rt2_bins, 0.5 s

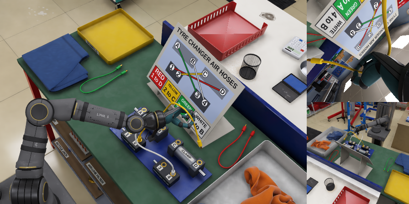R 638 -161 265, 48 -87 -8, 87 48 8, 0, tips 15 30 91, 16 45 92, 5 37 54. Base. Camera 36 -594 1315, 41 45 -80, 77 -64 4

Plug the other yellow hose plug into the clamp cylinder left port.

0 78 142 146 149 149 102 255 128 128 128 128 128 128 128 128 128 128 128 128
